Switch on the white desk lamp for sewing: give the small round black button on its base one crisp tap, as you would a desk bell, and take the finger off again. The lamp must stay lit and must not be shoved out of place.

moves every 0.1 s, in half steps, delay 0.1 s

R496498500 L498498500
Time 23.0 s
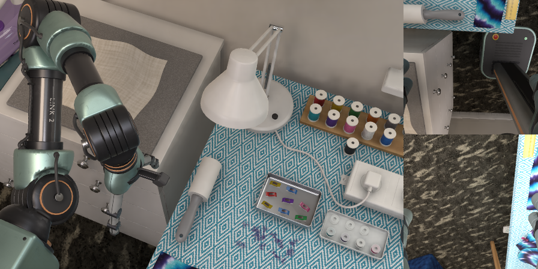C561 R523736238500600501540499592126t500425646i512574647m488574647e447700238 L462738350500600501460501408126t500575645i512426647m488426647e423695418

R496502500e500506500 L498502498e502504500
R496514500e498512500 L498512498e500512498
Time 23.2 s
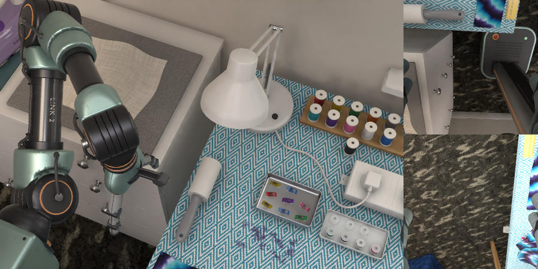C561 R523736238500600500540499592126t500425646i512574647m488574647e448701238 L462738350500600501460501408126t500575645i512426647m488426647e423695418

R494526498e500526500 L496526500e498526498
R494540498e498536500 L496538500e504544502
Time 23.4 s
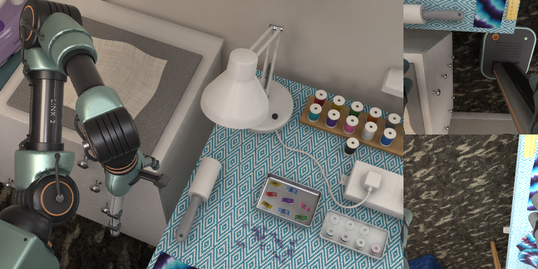C561 R523739238500600500540499592126t500425646i512574647m488574647e447703238 L462741350500600501460501408126t500575645i512426647m488426647e423698418

R496550498e494528504 L498550500e520562507
R496552500e496534502 L498552500e529568510
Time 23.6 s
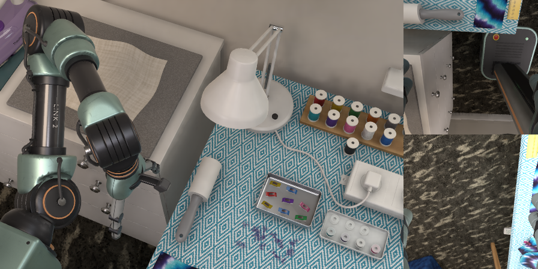C561 R523744238500600501540499592126t500425646i512574647m488574647e447706239 L462746350500600501460501408126t500575645i512426647m488426647e425704419

R496546500e500542500 L498546500e516556505
R496542500e502546500 L496542500e500542500
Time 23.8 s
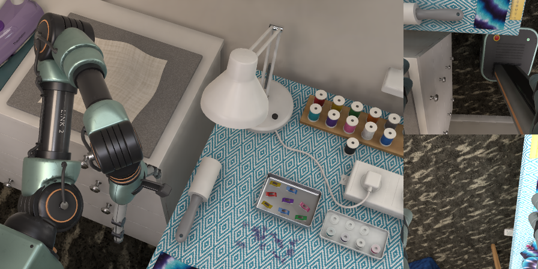C561 R523750238500600501540500592126t500425646i512574647m488574647e446711239 L462752350500600501460501408126t500575645i512426647m488426647e427711420

R494540498e502544500 L496540498e502542500
R494540498e502546500 L496542498e504544500
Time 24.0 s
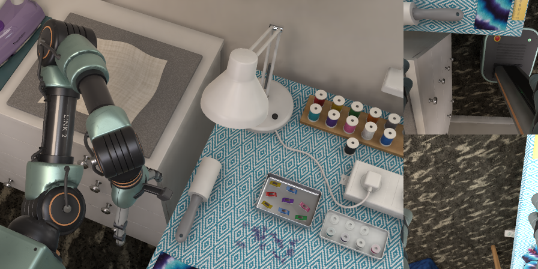C561 R523754238500600501540499592126t500425646i512574647m488574647e446715239 L462756350500600501460501408126t500575645i512426647m488426647e427715420

R496542500e502546500 L498540500e506544500
R496542500e502546500 L498542500e504546500
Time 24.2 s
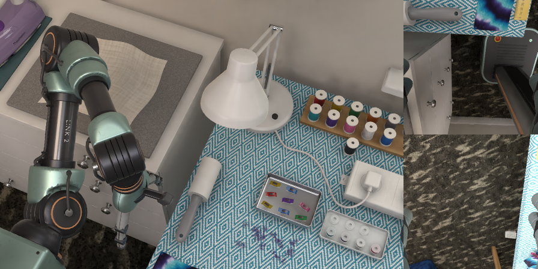C561 R523759238500600501540499592126t500425646i512574647m488574647e446720239 L462761350500600501460501408126t500575645i512426647m488426647e427720420

R496542500e502546500 L498542500e500544500
R496540498e500546500 L496542500e498542498
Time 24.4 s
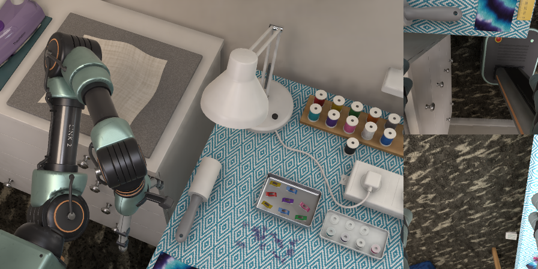C561 R523764238500600500540500592126t500425646i512574647m488574647e446724239 L462765350500600501460501408126t500575645i512426647m488426647e427724420

R494538498e500546498 L496536498e486530495
R496526498e508558497 L498524498e469510488
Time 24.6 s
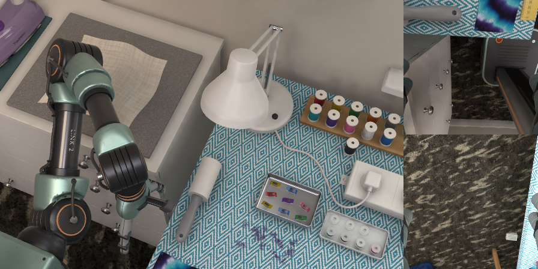C561 R523768238500600500540499592126t500425646i512574647m488574647e446729239 L462770350500600501460501408126t500575645i512426647m488426647e426728419

R496512500e508542497 L496510500e479502491
Le494502498
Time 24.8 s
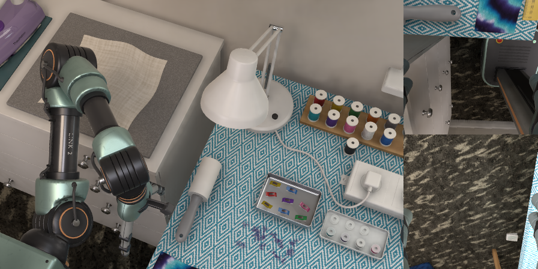C561 R523770238500600501540499592126t500425646i512574647m488574647e447734238 L462771350500600501460501408126t500575645i512426647m488426647e423728418

L498498498
hold
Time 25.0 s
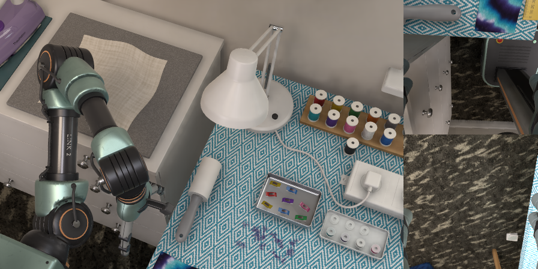C561 R523769238500600500540499592126t500425646i512574647m488574647e448735238 L462771350500600501460501408126t500575645i512426647m488426647e423728418

hold
L520506507505488490500
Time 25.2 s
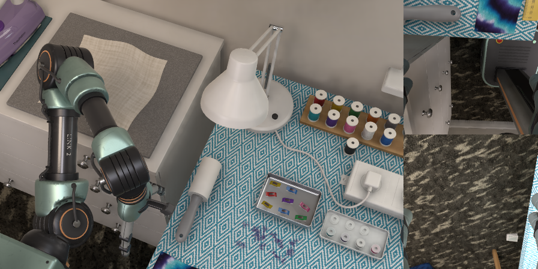C561 R523770238500600500540499592126t500425646i512574647m488574647e448735238 L462771350500600501460501408126t500575645i512426647m488426647e422728418

Re496490502 L543512515509474481500
L557510518510470477500
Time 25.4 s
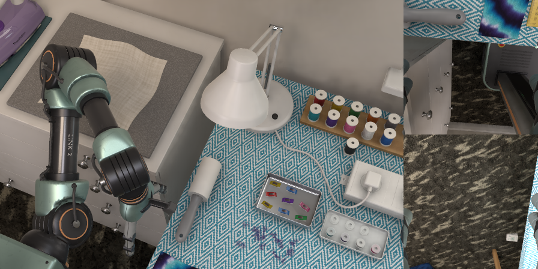C561 R523770238500600500540499592126t500425646i512574647m488574647e448735238 L467773352507600504469506405126t500575645i512426647m488426647e426730419

L559506518510470477500
L559506518510470477500
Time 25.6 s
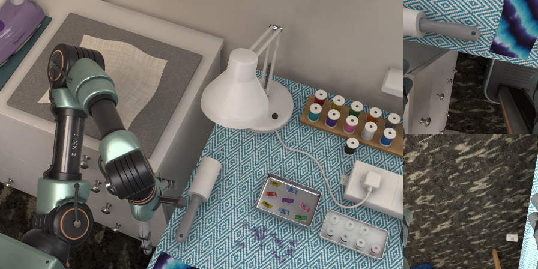C561 R523770238500600500540499592126t500425646i512574647m488574647e447734238 L474773354514599509480511403126t500575645i512426647m488426647e429730419

L559506518510470477500
L559506520510468477500
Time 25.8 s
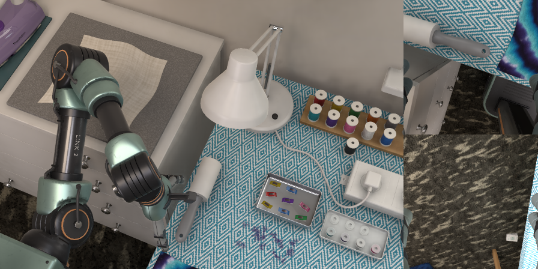C561 R523770238500600500540499592126t500425646i512574647m488574647e448734238 L480774357520597514492516402126t500575645i512426647m488426647e431729418

L559506522510468477500
L557508522508470476500
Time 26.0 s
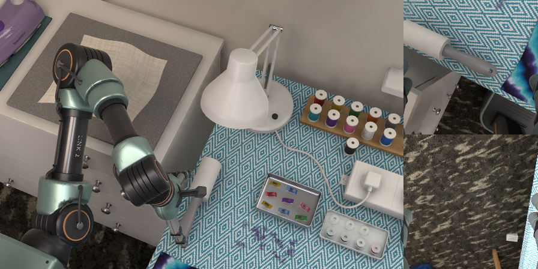C561 R523770238500600500540499592126t500425646i512574647m488574647e448734238 L487775359526594520505519402126t500575645i512426647m488426647e432727417

L557508524508470474500
R496498500 L556508530508470474500
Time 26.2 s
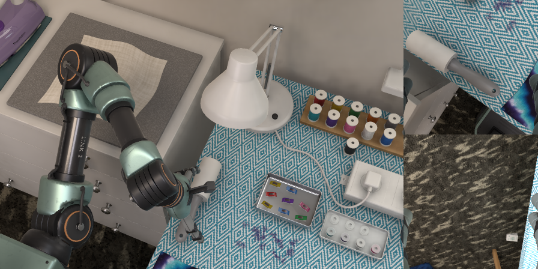C561 R523770238500600500540499592126t500425646i512574647m488574647e447734238 L494776362532591526518521404126t500575645i512426647m488426647e436729417

L554508534508472474500
L552510533508472476500
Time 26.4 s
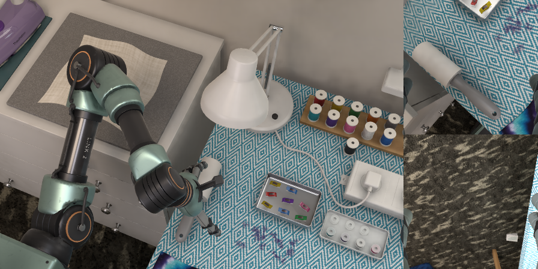C561 R523769238500600501540499592126t500425646i512574647m488574647e448734238 L500777366537588532530521407126t500575645i512426647m488426647e442734418

L550510535508470474500
L548506533510470475500
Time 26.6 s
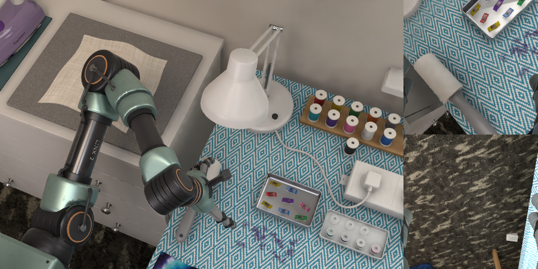C561 R523769238500600500540499592126t500425646i512574647m488574647e448734238 L506778370540583538542520412126t500575645i512426647m488426647e447740418

L550506533508472474500
L552504533508472474500
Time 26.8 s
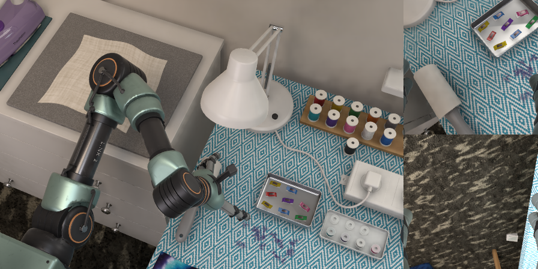C561 R523769238500600501540499592126t500425646i512574647m488574647e448734238 L511778374543578545553519417126t500575645i512426647m488426647e449740418

L552506533506472474500
L550506539508472472500
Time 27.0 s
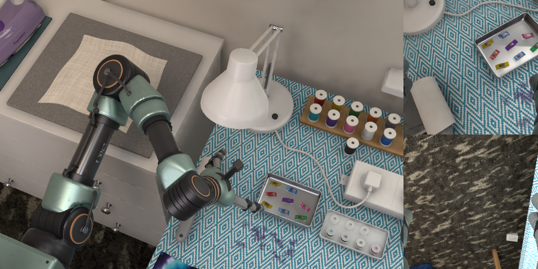C561 R523769238500600500540499592126t500425646i512574647m488574647e448734238 L517779378545573551563515424126t500575645i512426647m488426647e451738416

L547508541506472472500
L547510543504472472500
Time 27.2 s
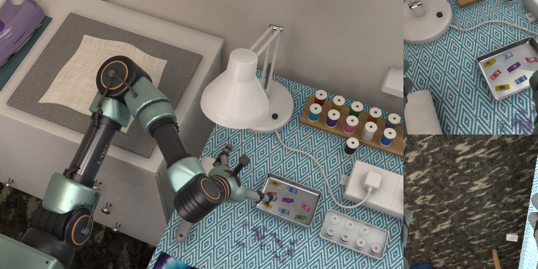C561 R523769238500600501540499592126t500425646i512574647m488574647e448734238 L522780383546568557572510431126t500575645i512426647m488426647e453742416

L549510545506472472500
L547508547506474472500
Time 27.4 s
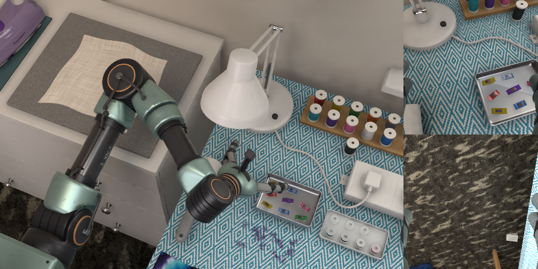C561 R523770238500600500540500592126t500425646i512574647m488574647e448734238 L528781388546562564579503439126t500575645i512426647m488426647e455742415

L547506551506474472500
L548508559504474472500
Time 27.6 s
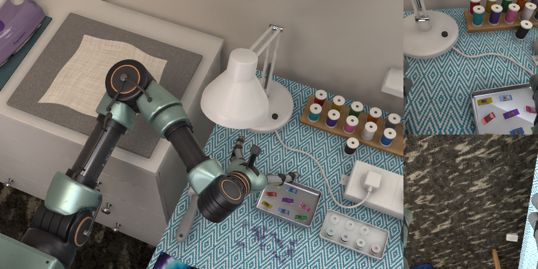C561 R523769238500600500540499592126t500425646i512574647m488574647e448734238 L533782394545556569585496448126t500575645i512426647m488426647e457742415

L548506567504476472500
L551510579502474470500
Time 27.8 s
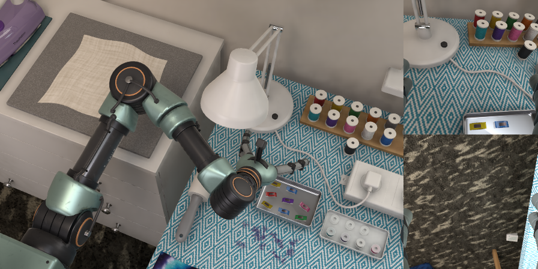C561 R523770238500600501540499592126t500425646i512574647m488574647e448734238 L538782401544551574589488456126t500575645i512426647m488426647e458745415

L547512585500476472500
L526506558501486482500
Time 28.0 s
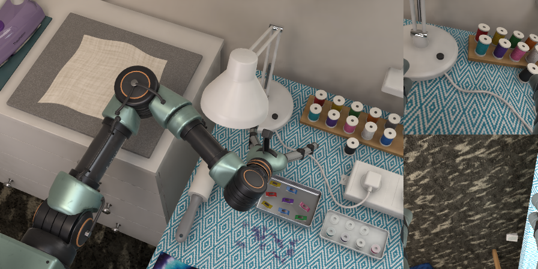C561 R523769238500600501540499592126t500425646i512574647m488574647e448734238 L544784410542546578591478464126t500575645i512426647m488426647e459752416

hold
hold
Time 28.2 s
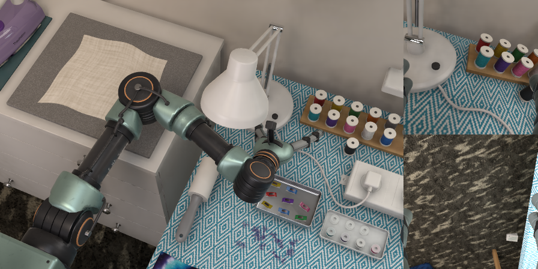C561 R523770238500600500540500592126t500425646i512574647m488574647e448734238 L545785413541545579591476466126t500575645i512426647m488426647e459757417

hold
L496498500500500500500
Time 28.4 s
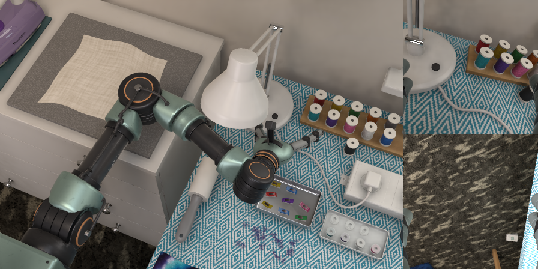C561 R523769238500600501540499592126t500425646i512574647m488574647e447734238 L545784413542545579591476466126t500575645i512426647m488426647e459757417

hold
L513502517498496496500
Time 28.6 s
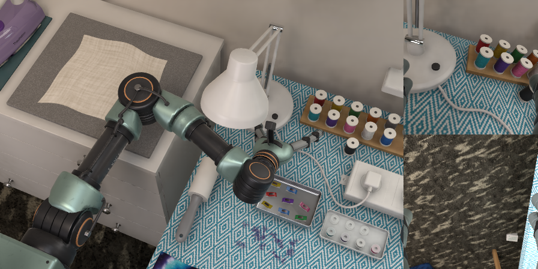C561 R523769238500600500540499592126t500425646i512574647m488574647e447734238 L545784413541545579591476466126t500575645i512426647m488426647e459756417

L537508544497490490500
L552512565495488488500
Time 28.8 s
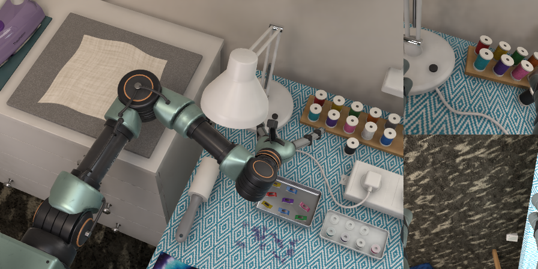C561 R523769238500600500540499592126t500425646i512574647m488574647e448734238 L549785417540544580591473469126t500575645i512426647m488426647e460748414

L551520575493490490500
L534532560493494492500
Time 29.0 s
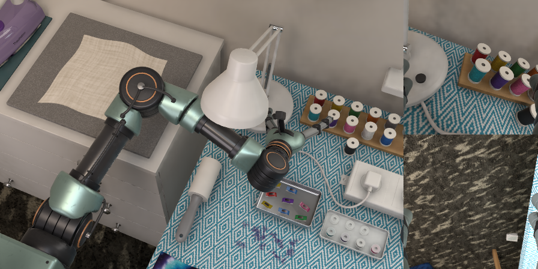C561 R523770238500600501540499592126t500425646i512574647m488574647e448734238 L554788425539544581591469474126t500575645i512426647m488426647e462744412

L514548533
L499526508
